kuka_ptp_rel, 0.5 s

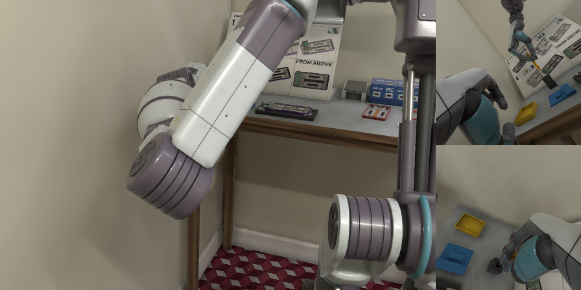R joints 111 -4 -93 70 88 -60 6, 688 346 964, -12 -17 -98, 35 91 -21, 0, tips 23 57 150, 33 65 153, 8 60 152. L joints -16 23 35 129 60 -20 -26, 471 499 879, 68 7 -73, -73 4 -68, 15, tips 24 -33 133, 26 -83 135, 8 -54 93. Torso joints 467. Base. Camera -870 237 1254, 92 13 -37, 16 -99 3

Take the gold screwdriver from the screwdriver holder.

R: PTP_REL {A1 -1.20, A2 -0.08, A3 -0.36, A4 -0.50, A5 -0.83, A6 0.69, A7 -0.37}
L: GRIP(15.4)
